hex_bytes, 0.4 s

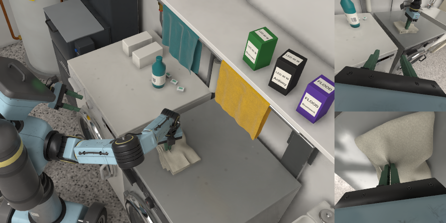R 50 1398 953, 0 100 1, 95 0 33, 5. L -352 1275 1096, 89 45 -2, -6 7 -100, 58. Camera 1422, 3 77 64, 100 -3 0

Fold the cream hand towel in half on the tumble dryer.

8247EA72C80D7E8839F0E800800800800800800786
